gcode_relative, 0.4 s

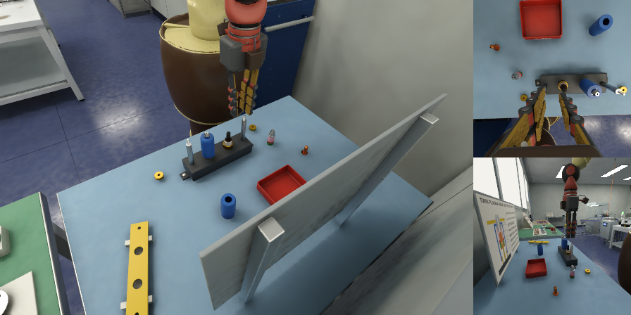R 438 -223 1000, 1 1 -100, -13 -99 -1, 26. Camera 785 -570 1377, -46 45 -76, 67 74 4

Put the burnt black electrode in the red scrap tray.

G91 G1 X-8.1 Y-20.8 Z-37.4
